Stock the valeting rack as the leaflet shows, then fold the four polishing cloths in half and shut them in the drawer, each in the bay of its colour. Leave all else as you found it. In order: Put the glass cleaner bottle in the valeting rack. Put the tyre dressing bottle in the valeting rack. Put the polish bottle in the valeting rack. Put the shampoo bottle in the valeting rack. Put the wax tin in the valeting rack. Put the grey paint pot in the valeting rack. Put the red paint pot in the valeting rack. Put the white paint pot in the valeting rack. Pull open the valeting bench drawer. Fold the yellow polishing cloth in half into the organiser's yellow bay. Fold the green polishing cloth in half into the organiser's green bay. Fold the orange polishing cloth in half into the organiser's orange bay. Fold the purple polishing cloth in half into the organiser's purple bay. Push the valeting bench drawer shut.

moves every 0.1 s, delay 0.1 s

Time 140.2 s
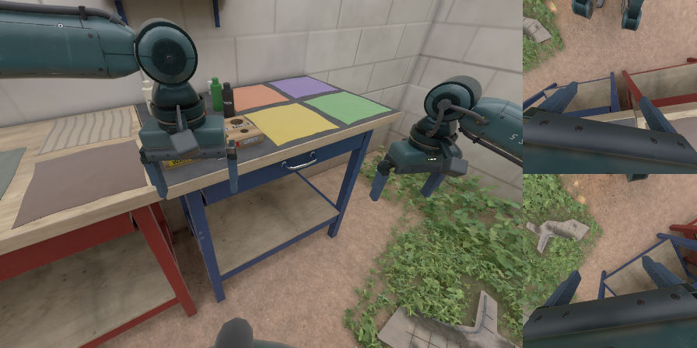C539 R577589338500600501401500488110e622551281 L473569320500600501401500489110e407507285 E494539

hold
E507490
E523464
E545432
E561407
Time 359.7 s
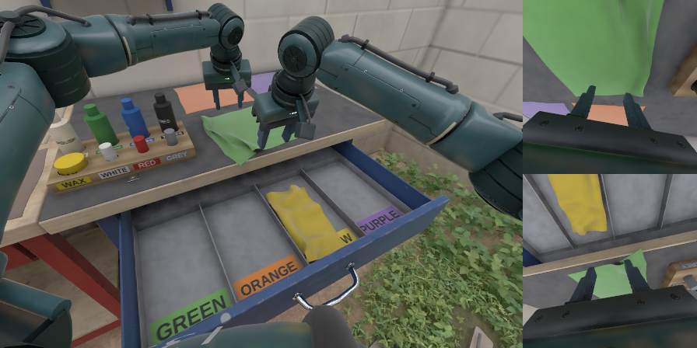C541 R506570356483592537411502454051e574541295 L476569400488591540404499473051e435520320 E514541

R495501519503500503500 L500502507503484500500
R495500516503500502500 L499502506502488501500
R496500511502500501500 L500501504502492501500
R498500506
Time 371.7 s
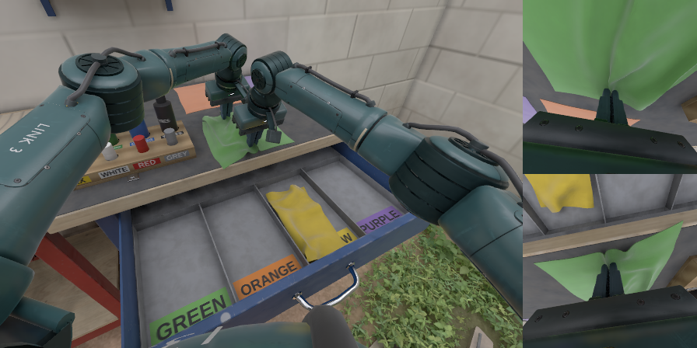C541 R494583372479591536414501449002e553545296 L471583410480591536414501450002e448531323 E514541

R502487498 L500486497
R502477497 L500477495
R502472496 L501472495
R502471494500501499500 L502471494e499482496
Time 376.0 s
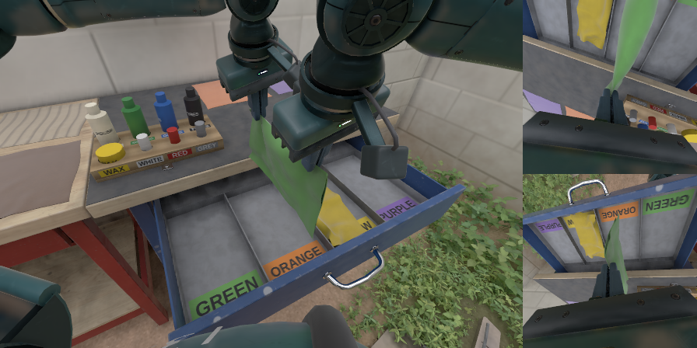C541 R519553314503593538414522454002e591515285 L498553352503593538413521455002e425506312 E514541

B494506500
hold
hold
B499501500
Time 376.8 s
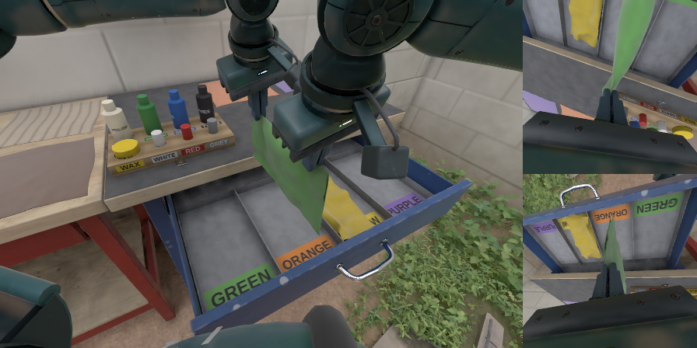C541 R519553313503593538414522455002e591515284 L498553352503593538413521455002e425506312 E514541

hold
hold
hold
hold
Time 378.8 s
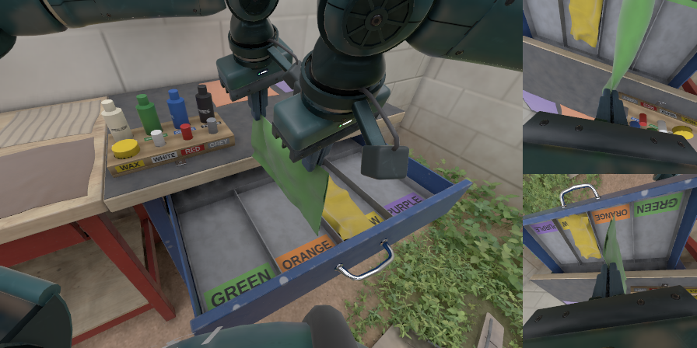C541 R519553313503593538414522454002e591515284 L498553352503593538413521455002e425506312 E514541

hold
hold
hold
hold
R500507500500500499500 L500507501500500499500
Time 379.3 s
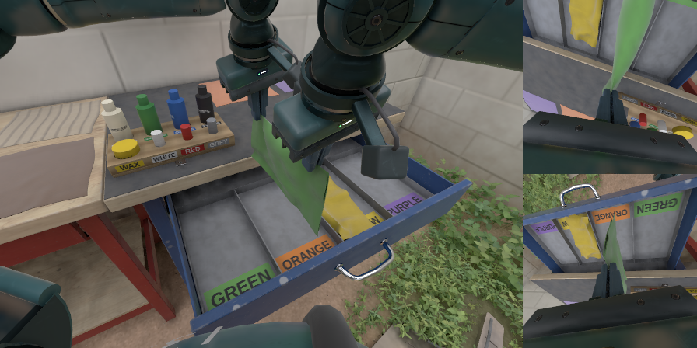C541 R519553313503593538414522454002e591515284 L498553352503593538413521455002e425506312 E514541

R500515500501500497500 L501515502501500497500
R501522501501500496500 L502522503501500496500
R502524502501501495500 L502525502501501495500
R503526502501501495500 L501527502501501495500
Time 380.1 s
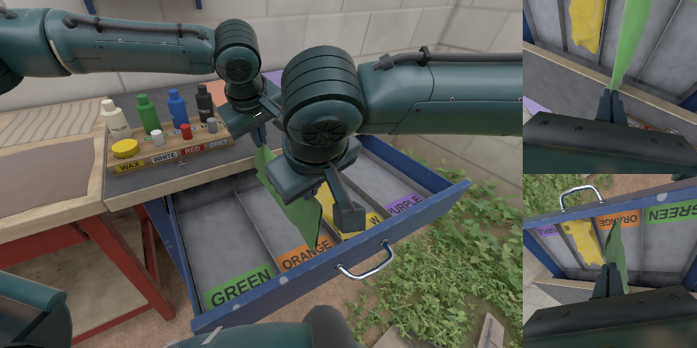C541 R521573315516590540417534456002e587522288 L499573354515590540416533457002e418516314 E514541

R500526502502500496500 L500526499502500495500
R500526501502500496500 L500526499502500496500
R499526499502500496500e490506505 L500526499502500496500
R498525498502500495500e488506506 L499526500502500495500
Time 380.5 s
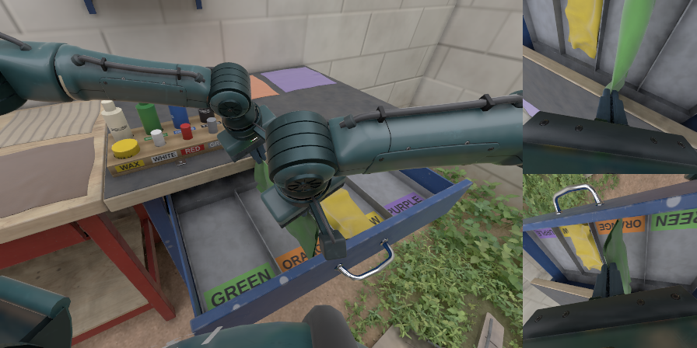C541 R521583315520588543419539457002e585525290 L499583353520588543418539458002e416521315 E514541

R496523497502500496500 L497524499502500496500
R490520494501500499500 L491521497501500499500
R484518492499500502500 L484518493499500502500
R480516492498500504500 L479515492498500503500
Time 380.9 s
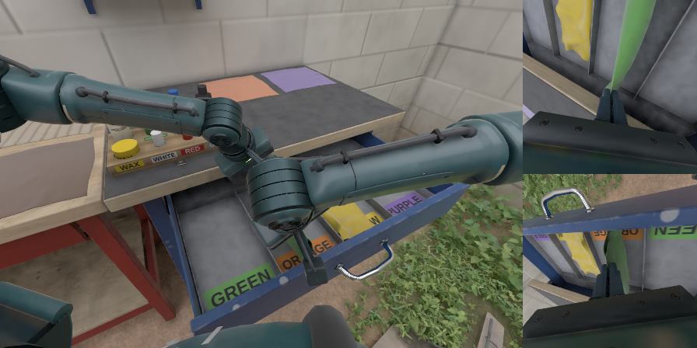C541 R517593313523587544420543458002e577530293 L495594352522587544419542458002e412527314 E514541

R478515491498500504500 L478514491498500504500e486500493
R477514490498500504500 L478514491498500504500
R477513490498500504500 L478513491498500504500
R477513490498500504500 L477513491498500504500
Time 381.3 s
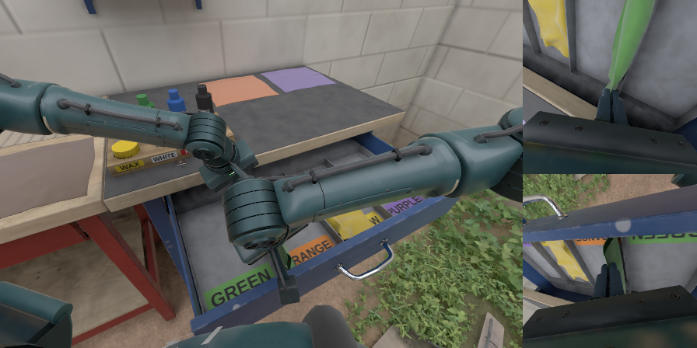C541 R507599309518589541418536457002e570536295 L486600348518589541417536457002e406529311 E514541

R477513490498500504500 L477514490498500505500
R477513489498500505500 L477514489497500505500
R477513489497500506500 L478513488497500506500
R477514488497500506500 L477514488497500506500
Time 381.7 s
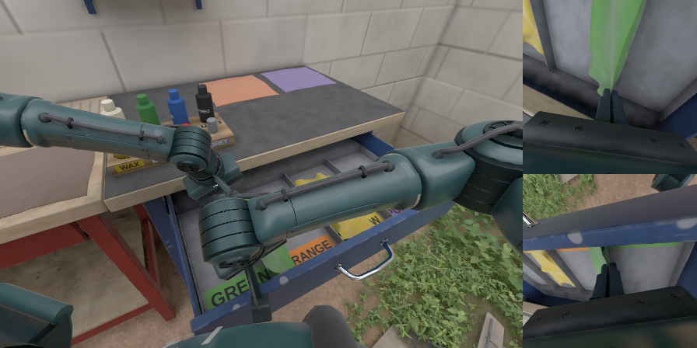C541 R497605304512592538415529456002e563541296 L476606343511592538415528456002e401531308 E514541

R477513489497499506500 L477514489497500506500
R476513489497499506500e486510500 L476513489497500506500
R476512489497500506500 L477511488497500506500
R475513489497500507500 L476511488497500507500
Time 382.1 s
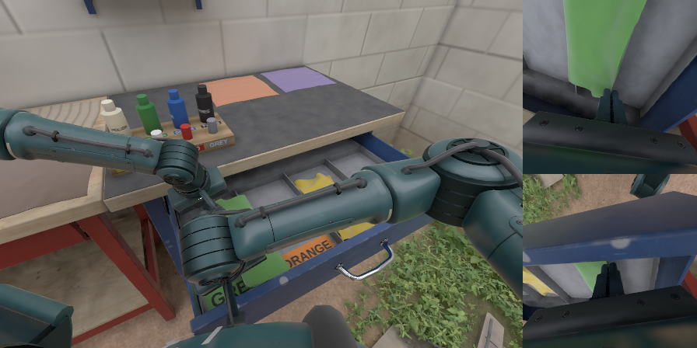C541 R488610300504594534414521454002e559545296 L467611339504594534413520455002e397533305 E514541

R476513489497500508500 L477511488496500508500
R481510491497500506500 L481508490497500506500
R487506493498500504500 L486505492498500504500
R494503497499500502500 L492502496
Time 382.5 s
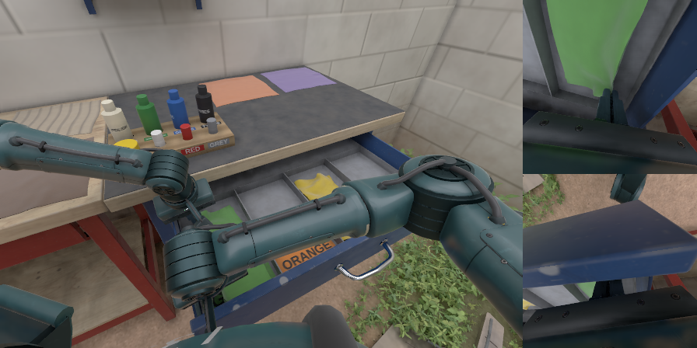C541 R479615295496595530412511454002e554551296 L458614334496595530411510455002e393534302 E514541

R498501499
R500500500
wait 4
L501500501
hold
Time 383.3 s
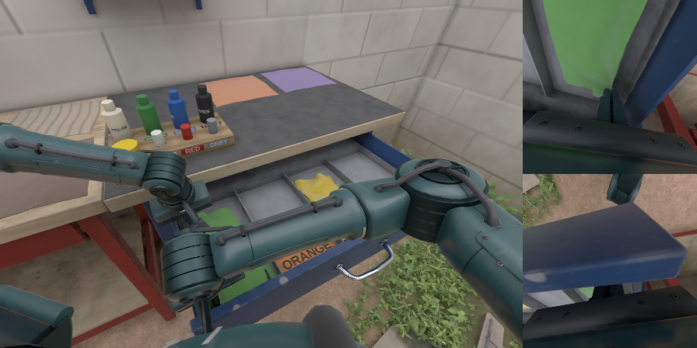C541 R478616295495595530412510454002e553552296 L457615333495595530411509455002e392534301 E514541

hold
hold
hold
R500499500499500501515 L500500500499500501515
R500498500499500502500 L500499500499500502500
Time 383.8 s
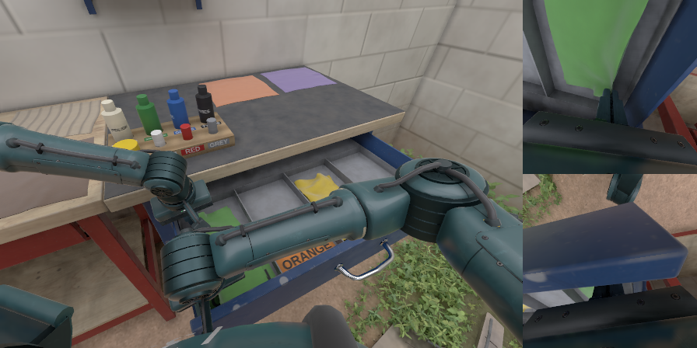C541 R478616295495595530412510454002e553552296 L457615334495595530411509455002e393534302 E514541

R500497500499500502500 L500498500499500502500
R500496500499500502500 L499497500499500502500
R500496500499500502500 L499496500499500502500
R500495500499500502500 L500495500499500502500
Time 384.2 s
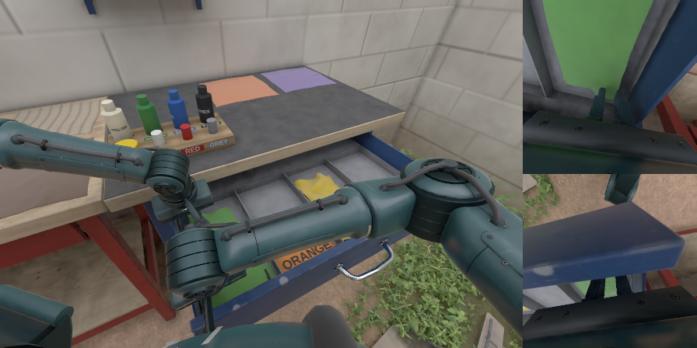C541 R478614295492596528412506453017e555552296 L457614333492596528411506455017e394534303 E514541

R499494500 L501494500
R499492501 L500492500
R499490501 L499490499
R500487500 L499487500
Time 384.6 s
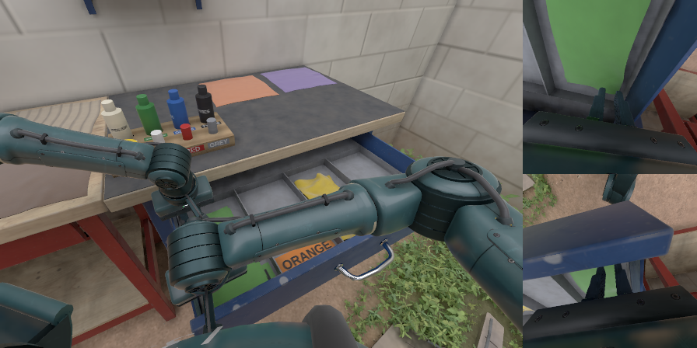C541 R478612295490596527412504453017e556551296 L457611333490596527411504455017e394532303 E514541

R500484500 L500483500
R500482500 L500480501
R501479500 L500477500
R503476499e502484501 L501474500
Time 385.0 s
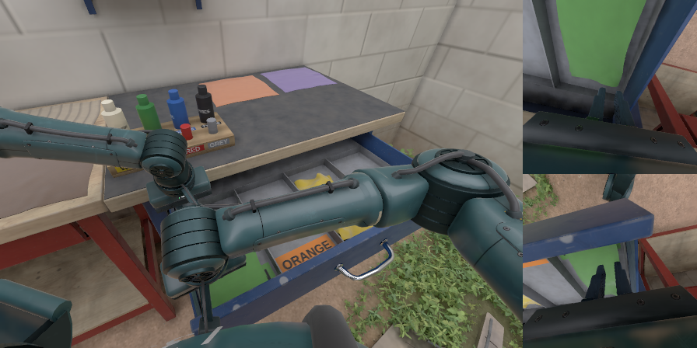C541 R478605295490596527412504453017e556548296 L457604333490596527411504455017e393530301 E514541

R504472500 L502471501
R505470502 L504469503e504486499
R507469504 L506469503e504485500
R509468505501500499500 L509468503501500499500e505486500
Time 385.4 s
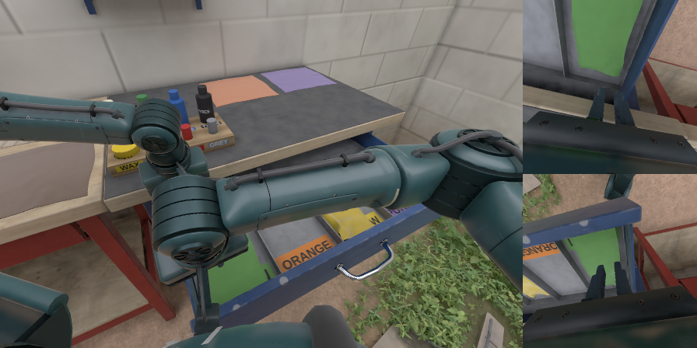C541 R479593295490596527412504453017e558542297 L458592334490596527411504455017e392526299 E514541

R510469505 L510469504
R509471504500500499500 L511471505
R509475505500500498500 L511476505500500499500
R509479505501500498500 L510482505
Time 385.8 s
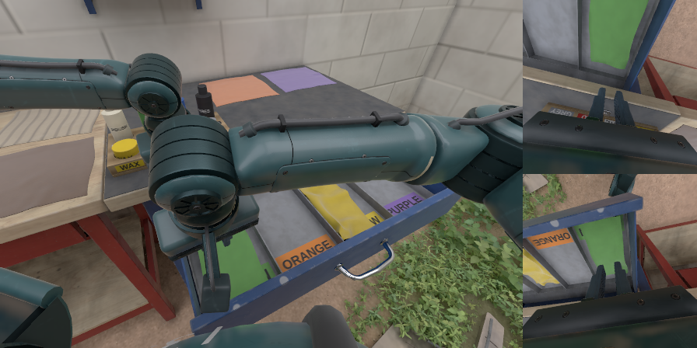C541 R483580297491596528412506453017e561535296 L462578336491596528411505455017e395520300 E514541

R507484504 L508487505501500499500
R506489503 L506490504
R503495502 L503495502
hold
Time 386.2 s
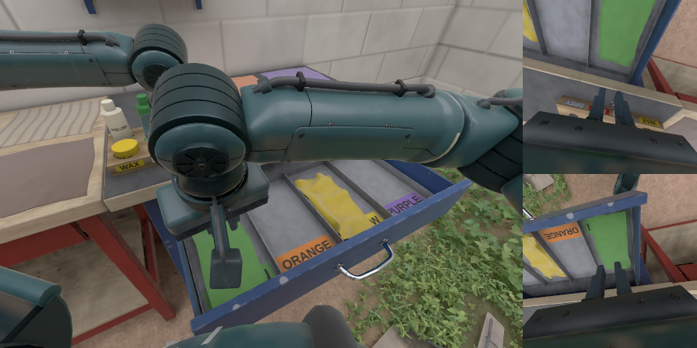C541 R487572299493596529412507453017e564531296 L466572338493595529411507455017e398517302 E514541

hold
L500500500
hold
B502498496
B506495484
B511489467
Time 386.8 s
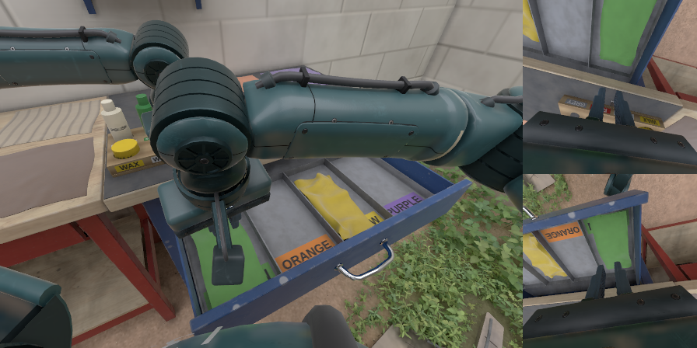C541 R487572299493596529412508453017e564531296 L466572338493595529411507455017e398517302 E514541

R501500501 B516484452
B520479441
B522477434
B522477432
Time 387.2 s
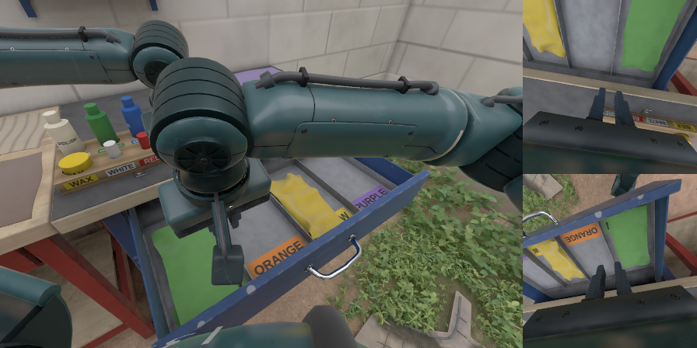C541 R487572299493596529412508453017e564531296 L466572338493595529411507455017e398517302 E514541

B520478435
B518481444
B514486457
B509491473
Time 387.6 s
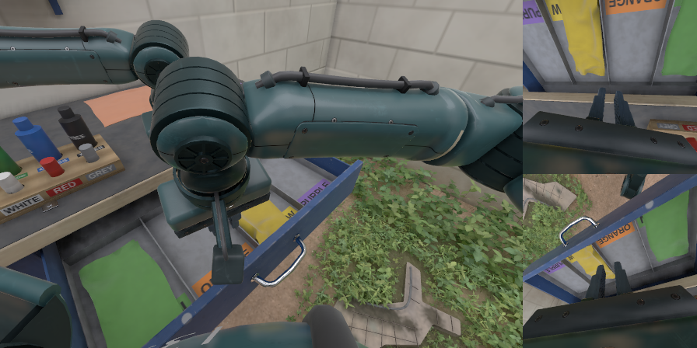C542 R487572299493596529412507453017e564531296 L466572338492595529411507455017e398517302 E514541

B503497489
hold
hold
hold
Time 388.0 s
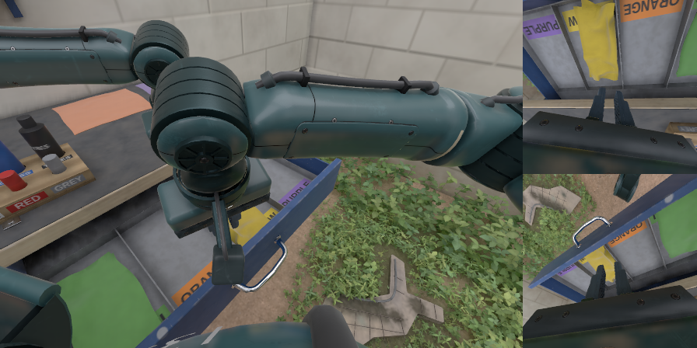C541 R487572299493596529412507453017e564531296 L466572338492595529411507455017e398517302 E514541

hold
L491499509501499501533
L481499519502497503500
L472498526503495504500
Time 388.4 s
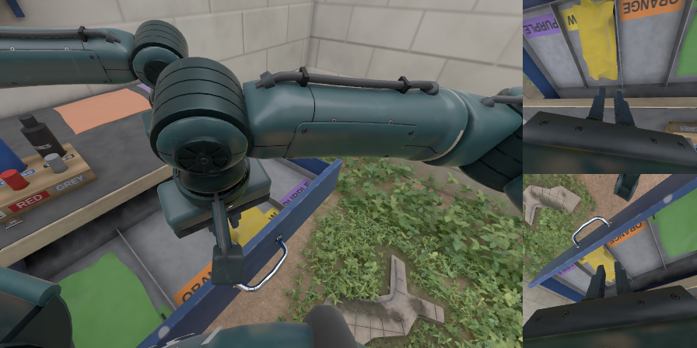C541 R487572299493596529412508453017e564531296 L465571339492595530411507454018e398517301 E514541

L467497530504495505500
L464497532504494505500
L465498533504494505500e495502496
L465498533504494505500e497500497
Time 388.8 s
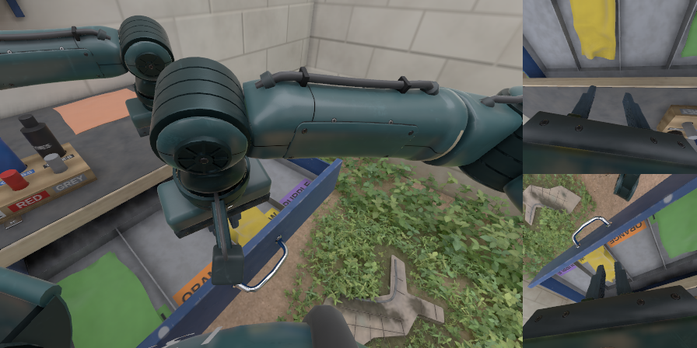C541 R487572299493596529412508453017e564531296 L451570351483593533415503448050e394520299 E514541

L465499532504495505500
L466501531504495505500
L467503532504495505500
L467503533504496504500
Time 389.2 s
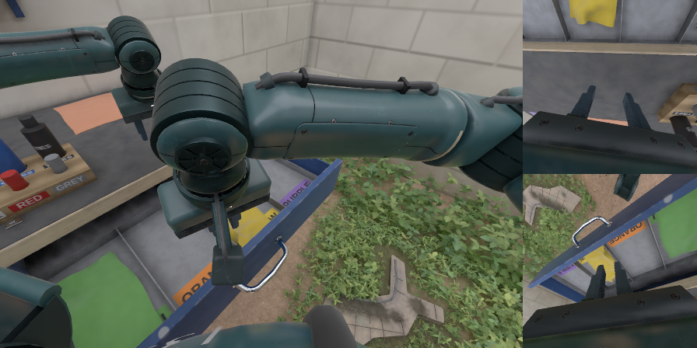C541 R487572299493596529412508453017e564531296 L436570365474590536419500441050e393521298 E514541

L467503534504497503500
L466504532504497503500e502503503
L466505531504497503500e503501503
L466505531504497503500e504502504
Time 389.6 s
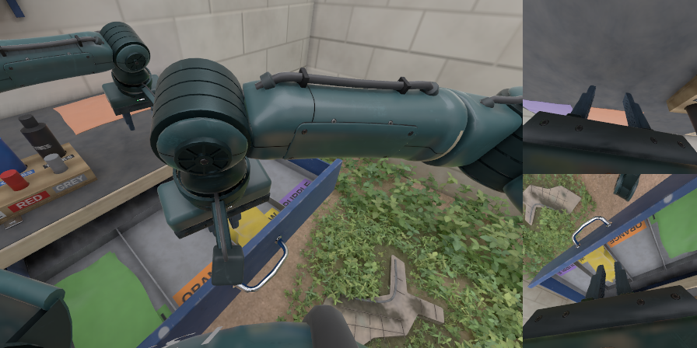C541 R487572299493596529412508453017e564531296 L421572379467586539423499436050e393523299 E514541

L466505531504497503500e505504506
L466506532504497503500e508505509
L466506533504497503500e510506510
L466506534504497503500e514506513
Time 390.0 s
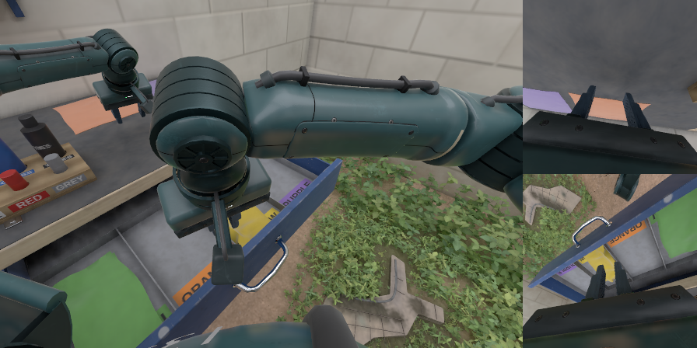C541 R487572299493596529412508453017e564531296 L404575394461582541426499432050e397525304 E514541

L466506533504497503500e517507515
L468510532504498503500e520511518
L470514530504498502500
L476513524503499502500
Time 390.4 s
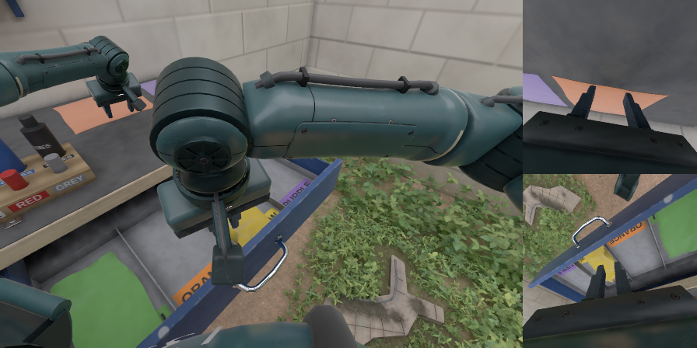C541 R487572299493596529412508453017e564531296 L391577406456579543429499429050e403528309 E514541

L484510516
L493505508501500501500
hold
L500500501
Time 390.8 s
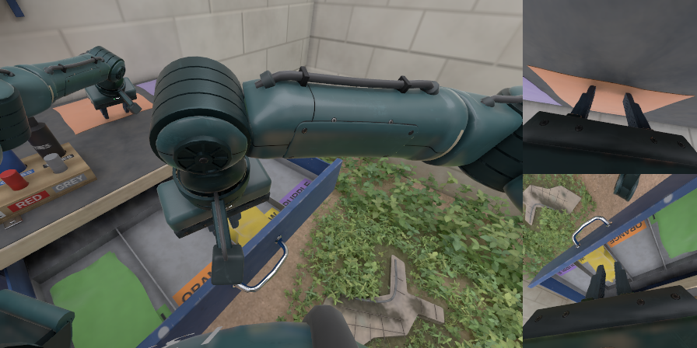C541 R487572299493596529412508453017e564531296 L383582413454577544430500429050e410533314 E514541

hold
hold
L501500500
hold
hold
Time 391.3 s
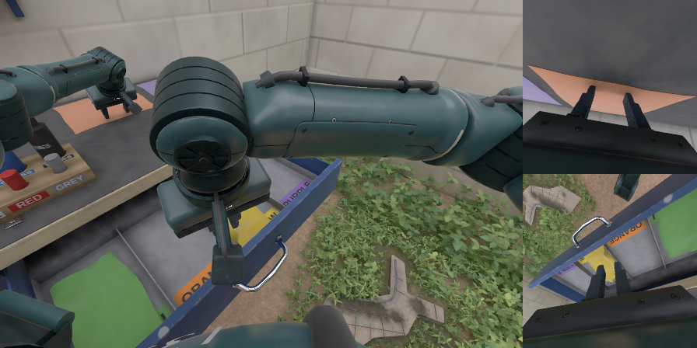C541 R487572299493596529412508453017e564531296 L383582413454577545430500429050e410534314 E514541

L499502500
hold
L499503499
hold
hold
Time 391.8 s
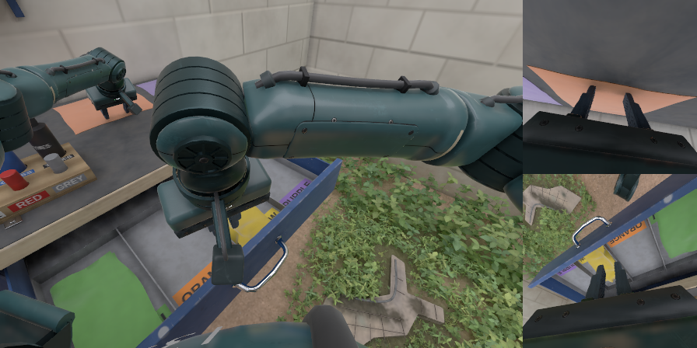C541 R487572299493596529412508453017e564531296 L383582413454576545430500429050e409534314 E514541

L499503499500500500497
hold
hold
L500503500499500500497
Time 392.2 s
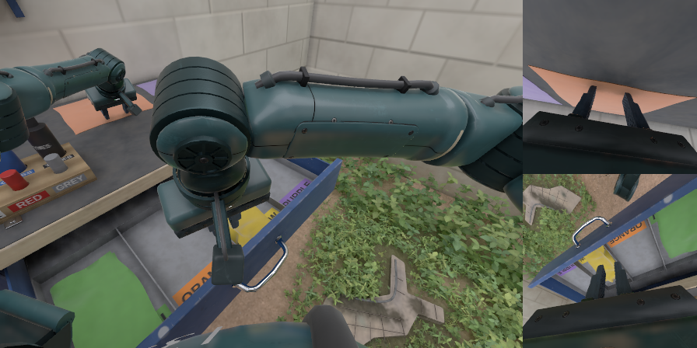C541 R487572299493596529412508453017e564531296 L383582413454576546430500429048e409534314 E514541

hold
L500503500499500500497
hold
L499503499499500499497
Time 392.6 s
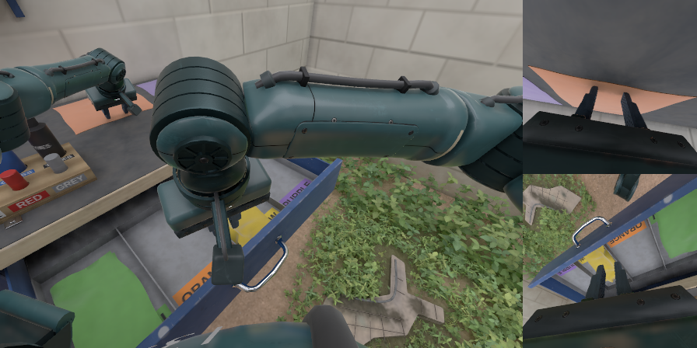C541 R487572299493596529412508453017e564531296 L383582413454576546430500429042e409534314 E514541

hold
L499503499500499500497
hold
L499503500499500500497
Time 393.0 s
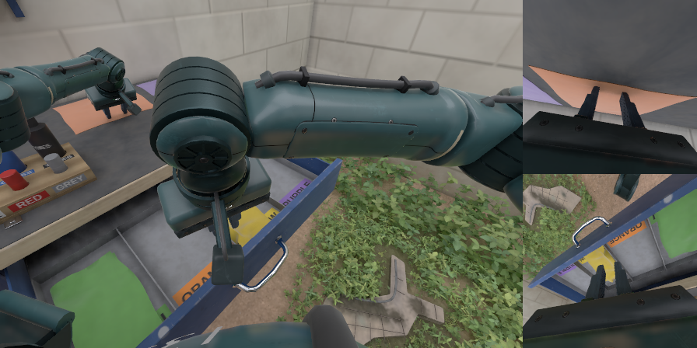C541 R487572299493596529412508453017e564531296 L383582413454576546430500428037e409534314 E514541

hold
L500503500500500500497
hold
L499503500499500500497
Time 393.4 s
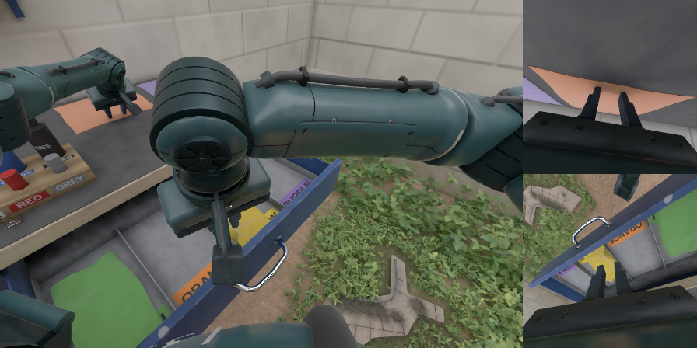C541 R487572299493596529412508453017e564531296 L383582413454576546430500429032e409534314 E514541

hold
L499503500499500500497
hold
L499503499500499500497
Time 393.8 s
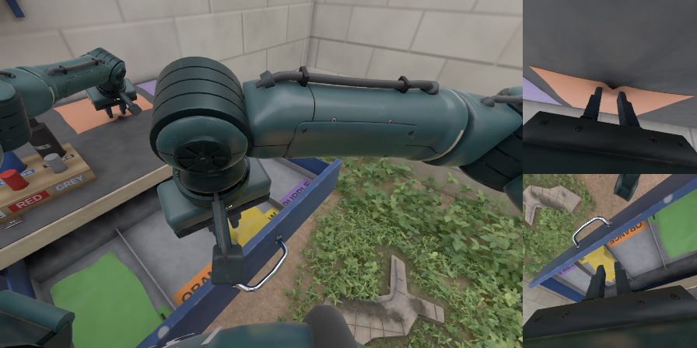C541 R487572299493596529412508453017e564531296 L383582413454576545430500429027e410534314 E514541

hold
L499503499499500500497
hold
L499503500500500499497
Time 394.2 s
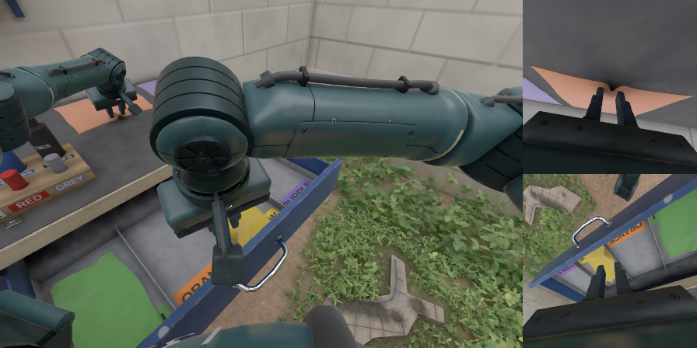C541 R487572299493596529412508453017e564531296 L383582413454576545430500429023e409534314 E514541

hold
L499503499499500500497
hold
L500503500499500500497
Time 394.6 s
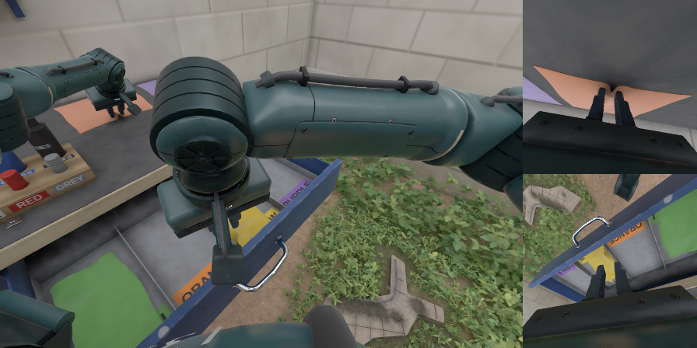C541 R487572299493596529412508453017e564531296 L383582413454576545430500429018e409534314 E514541

hold
L499503500500499500497
hold
L499503499500500500497
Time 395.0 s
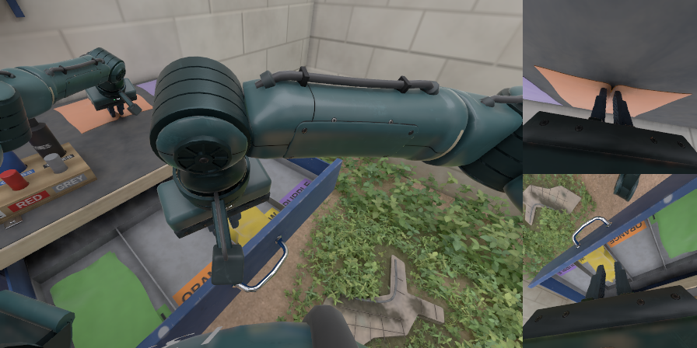C541 R487572299493596529412508453017e564531296 L383582413454576545430500429013e409534314 E514541

hold
L499503500499500500497
hold
L500503500499500500497
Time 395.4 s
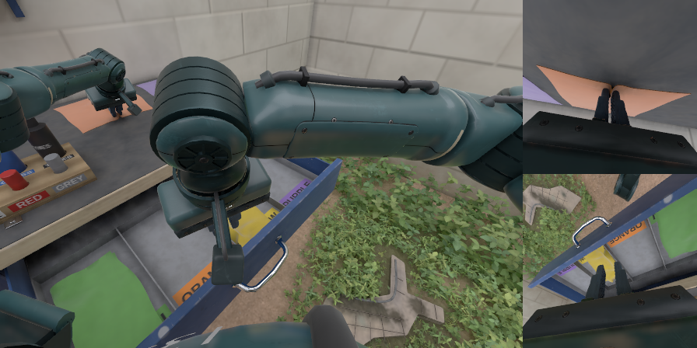C541 R487572299493596529412508453017e564531296 L383582413454576545430500429005e409534314 E514541

hold
hold
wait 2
L504499496
L509495491
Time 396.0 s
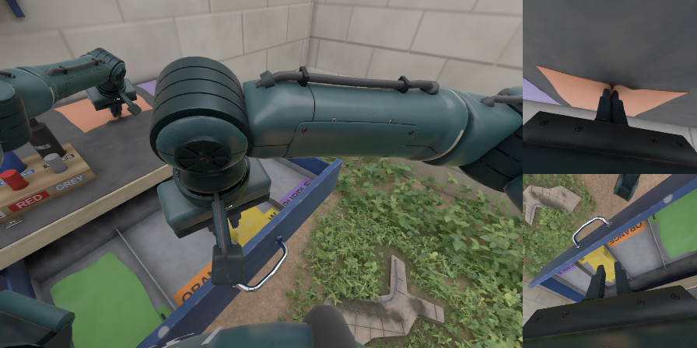C541 R487572299493596529412508453017e564531296 L383582413454576545430500429002e409534314 E514541

L515494485500500499500
L520496481
L522498480499499499500e486489488
L522500481e491489491
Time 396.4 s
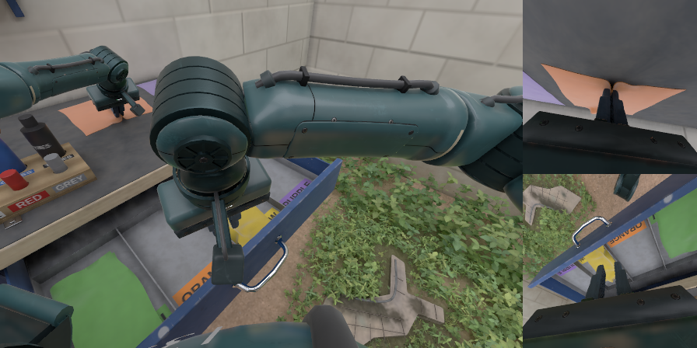C541 R487572299493596529412508453017e564531296 L389580407454577545430500429002e403530309 E514541

L521500480499500499500e490493492
L520501479499500499500
L521501479499500499500
L522502480499500499500
